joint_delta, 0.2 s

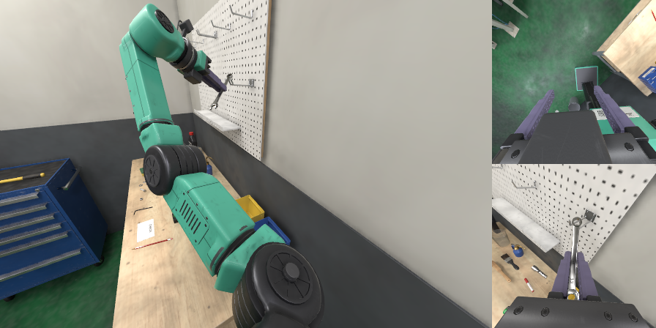R joints 105 26 12 41 -78 -97 -157, 321 -639 667, -23 -83 -50, -97 19 14, 13. L joints 168 22 -135 70 154 -115 33, 385 196 609, 0 0 -100, 0 -100 0, 80. Torso joints 942. Camera 78 -90 702, 24 -85 -47, -96 -27 0

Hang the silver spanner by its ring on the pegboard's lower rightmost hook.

R483503507521504504492487 L499500500499500500500500
